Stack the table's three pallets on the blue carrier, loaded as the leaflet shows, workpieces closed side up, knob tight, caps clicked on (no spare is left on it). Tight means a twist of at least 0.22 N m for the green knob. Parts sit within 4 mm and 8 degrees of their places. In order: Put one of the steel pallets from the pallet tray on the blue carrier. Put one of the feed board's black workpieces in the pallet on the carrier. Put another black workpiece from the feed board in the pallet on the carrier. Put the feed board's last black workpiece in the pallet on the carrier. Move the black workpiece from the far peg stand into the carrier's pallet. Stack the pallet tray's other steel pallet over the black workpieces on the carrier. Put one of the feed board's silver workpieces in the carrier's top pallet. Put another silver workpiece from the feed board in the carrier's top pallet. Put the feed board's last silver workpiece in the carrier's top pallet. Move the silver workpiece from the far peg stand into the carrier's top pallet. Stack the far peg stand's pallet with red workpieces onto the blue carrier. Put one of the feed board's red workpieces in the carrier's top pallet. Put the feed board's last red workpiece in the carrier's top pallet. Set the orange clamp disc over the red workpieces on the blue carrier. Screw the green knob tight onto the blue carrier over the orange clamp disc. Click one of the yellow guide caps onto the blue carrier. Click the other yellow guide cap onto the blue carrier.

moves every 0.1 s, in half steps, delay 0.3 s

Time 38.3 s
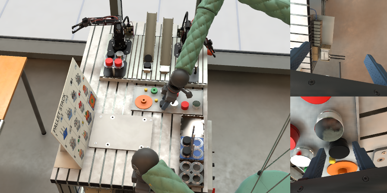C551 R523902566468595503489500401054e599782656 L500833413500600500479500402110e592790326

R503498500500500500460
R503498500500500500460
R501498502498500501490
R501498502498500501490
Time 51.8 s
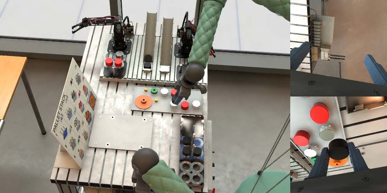C551 R540883556468595504489500401038e601774658 L500833413500600500479500402110e592791326

R585516426e459546454
R568516414e446548433
R542512404e436544418
R512508395e431538405
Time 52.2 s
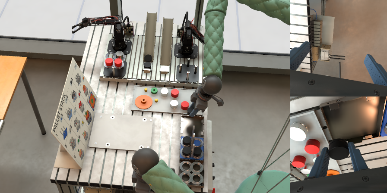C551 R558887541468595504489500401038e595782652 L500833413500600500479500402110e592790326

R487506396e435530404
R470506417e450520420
R466508440e466514440
R475516468e482516464
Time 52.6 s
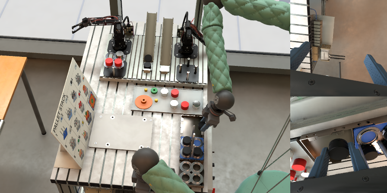C551 R567891518468595504489500401038e579793630 L500833413500600500479500402110e592790326

R490518487e492518481
R500514500e498514491
hold
hold
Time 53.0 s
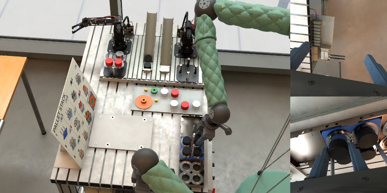C551 R561893507468595504489500401038e575795622 L500833413500600500479500402110e592790326

hold
R503500500
R504504502
R504506502
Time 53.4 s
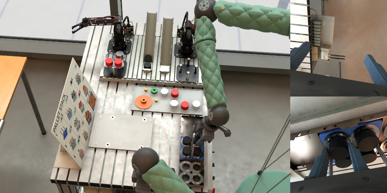C551 R560895507468595504489500401038e575796622 L500833413500600500479500402110e592790326

R504506502
R504504502
hold
hold
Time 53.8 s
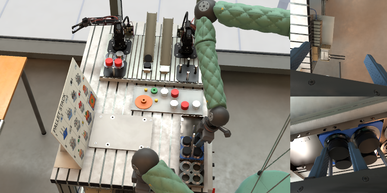C551 R561896507468595504489500401038e575798622 L500833413500600500479500402110e592790326

R501498502
hold
hold
hold
R503498500500500500514
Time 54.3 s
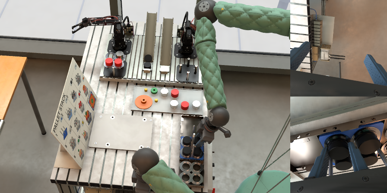C551 R561897507468595503489500401038e575798622 L500833413500600500479500402110e592790326

R503498500500500500507
hold
hold
hold
R504488502
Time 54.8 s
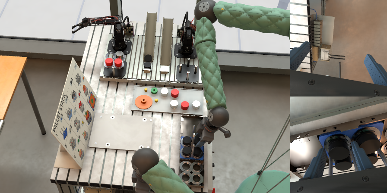C551 R561897507468595503489500401052e575798622 L500833413500600500479500402110e592790326

R507474502
R515454491
R525438473500500500495e484476479
R522444447499500496500e473480455
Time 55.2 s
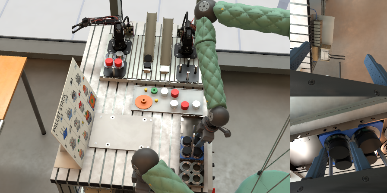C551 R561895507468595504489500401045e575797622 L500833413500600500479500402110e592790326

R513466419499500486500e463496427
R502488402498500478500e463514417
R495496400498500474500e468522413
R486498404496500472500e473522417
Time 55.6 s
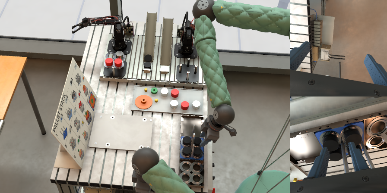C551 R565885499470595503490500401041e572793618 L501833413500600500479500402110e592790326

R477498409495500474500e478526420
R456504430496500475500
R431512460496500475500
R425526485497500480500
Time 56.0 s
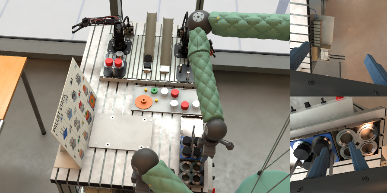C551 R561885475492600501489500401040e564797596 L500833413500600500479500402110e592790327

R438538495498500484500
R463540498498500491500
R483532501e501522482
R498518501
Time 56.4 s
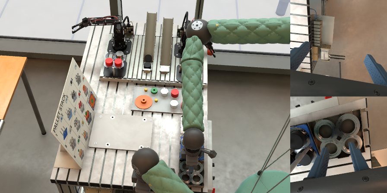C551 R548889469506600500489500401040e563801591 L500833413500600500479500402110e592790327

R503504500
R504498502
hold
hold
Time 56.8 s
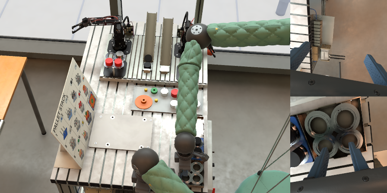C551 R544895469509600499489500401040e564805589 L500833413500600500479500402110e592790326

hold
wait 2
R501496502
hold
hold
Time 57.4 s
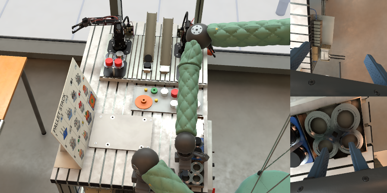C551 R544895469509600499489500401040e564806589 L500833413500600500479500402110e592790326

R505510504
R505524504
R504530505
R502526503
R504514502
hold
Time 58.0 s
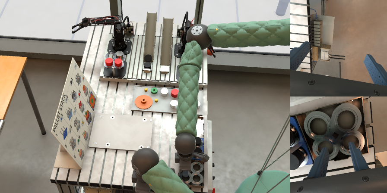C551 R545899469509600499489500401040e564808589 L500833413500600500479500402110e592790326

hold
R503498500500500500460
hold
hold
hold
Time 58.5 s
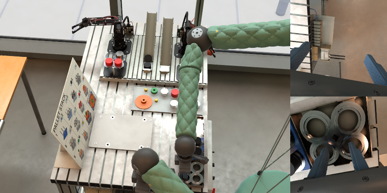C551 R545901470509600499489500401040e565810589 L500833413500600500479500402110e592790326

hold
hold
hold
R502496503
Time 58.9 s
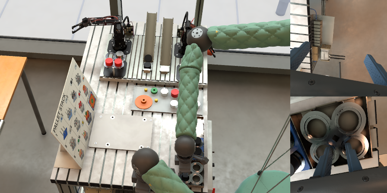C551 R545902470509600499489500401026e565810589 L500833413500600500479500402110e592790326

hold
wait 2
R503484500
R503470500
R502446503e492474496
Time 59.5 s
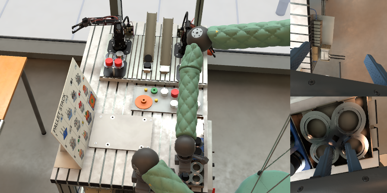C551 R545902470509600499489500401026e565810589 L500833413500600500479500402110e592790326

R504424502e491460505
R502404503e491456505
R504396502e491452505
R503396508e492450506
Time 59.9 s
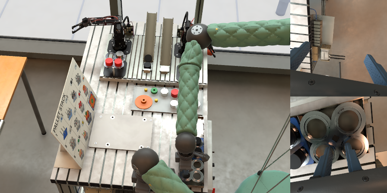C551 R545892470508600499489500401026e564803590 L500833413500600500479500402110e592790326

R505398516e495450514
R507428548e508466542
R508462582e520482568
R512486603e530492583
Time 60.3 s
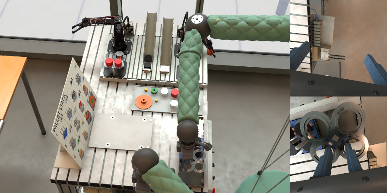C551 R545873471509600499489500401026e562795593 L500833413500600500479500402110e592790326

R510496604500498500500e533496581
R509504589e531502569
R509506569e526504553
R508512542e515510526
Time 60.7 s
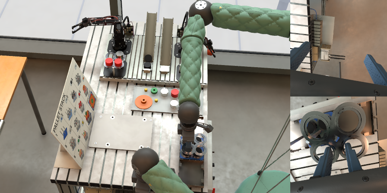C551 R547866490508600499490500401026e569788613 L500833414500600500479500402110e592790326

R503514520e506514508
R502510506e499510496
hold
hold
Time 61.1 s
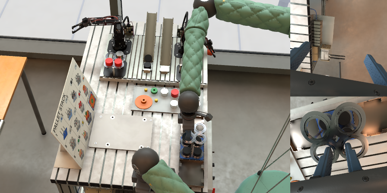C551 R548869500509600499490500400026e573788621 L500833413500600500479500402110e592790326

hold
R504498502
R502502503
R501510502
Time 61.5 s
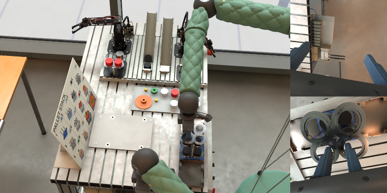C551 R548870501509600499490500400026e573788621 L500833413500600500479500402110e592790326

R501518502
R503526500
R504534502
R504552502
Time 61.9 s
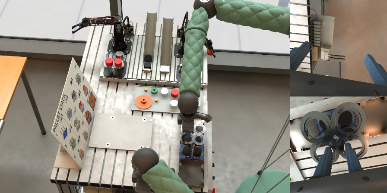C551 R548872501509600499490500400026e573790621 L500833413500600500479500402110e592790326

R501564502e499540486
R501560502e499536486
R501550502e499532486
R501536502e499526486
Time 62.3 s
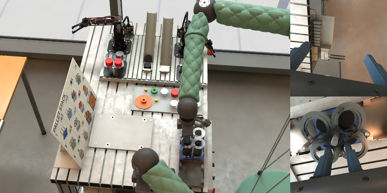C551 R548881501509600500490500400026e574794621 L500833413500600500479500402110e592790326

R503524500
hold
R502500503
hold
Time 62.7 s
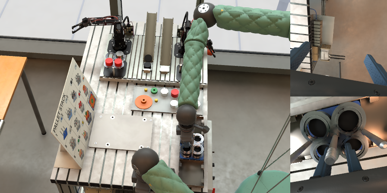C551 R547892501509600499490500400026e574800619 L500833413500600500479500402110e592790326

hold
R506498501
R506502501500500500515
R506502501500500500510
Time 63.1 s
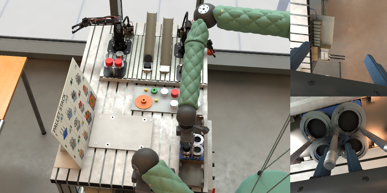C551 R548893501509600499490500400026e574801619 L500833413500600500479500402110e592790326

hold
hold
hold
hold
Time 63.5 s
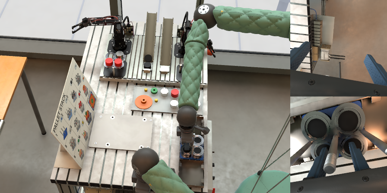C551 R548893501509600499490500400041e574802619 L500833413500600500479500402110e592790326

R501494502
R498482501
R496466505
R495452529
R493448559500500500518e517464545
R495466588e532470564
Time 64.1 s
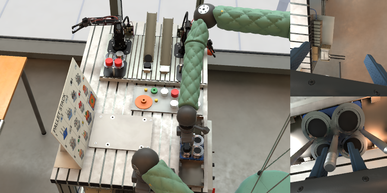C551 R548891501509600499490500400036e574800619 L500833413500600500479500402110e592790326

R497482606e545484574
R495496611e549492573
R486498612e551486572
R475502611500500503500e549488563
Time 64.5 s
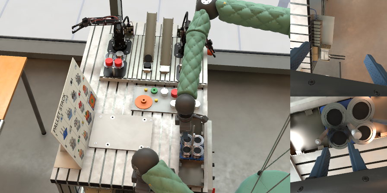C551 R546883512508600499490500400042e578794629 L500833413500600500479500402110e592790326

R467504604501500504500e546490556
R464506607502500506500e544492550
R464508604e540496542
R464508607501502504500e542498541
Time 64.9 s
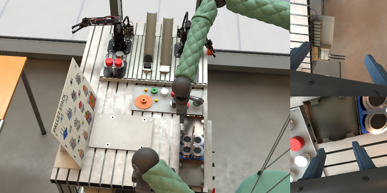C551 R542883538507600499490500400054e593790649 L500833413500600500479500402110e592790326

R466508605501502504500e538496536
R464508610502500506500
R463510605501500504500
R467520591501500504500
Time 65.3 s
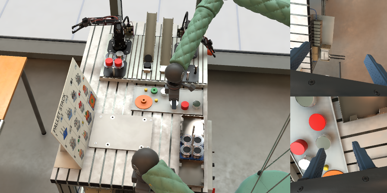C551 R534886560504600499489500401054e603788659 L500833413500600500479500402110e592790326

R475532575501502504500
R487534545e502514499
R498528520
R500514503
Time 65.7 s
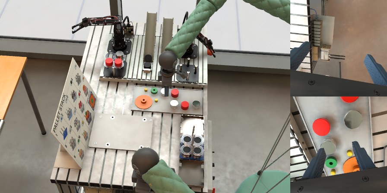C551 R527888579502600500490500401054e610789664 L500833413500600500479500402110e592791326

hold
hold
R504498502
R504498502
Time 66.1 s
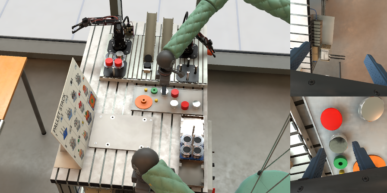C551 R524895585501600500489500401054e611791665 L500833413500600500479500402110e592790326

hold
hold
R503498500
hold
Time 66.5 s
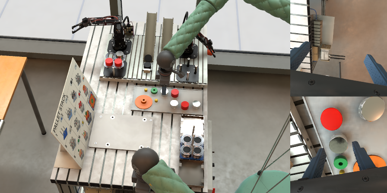C551 R525895585500600500489500401054e611791665 L500833413500600500479500402110e592790326

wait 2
R504510502
R506522501
R506528501
R503522500
R503512500
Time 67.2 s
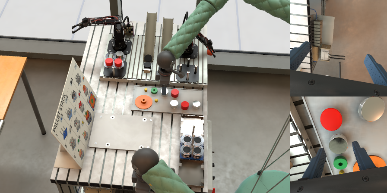C551 R525896585500600500489500401054e611791665 L500833413500600500479500402110e592790326

hold
hold
R501496502500500500460
R501498502500500500460
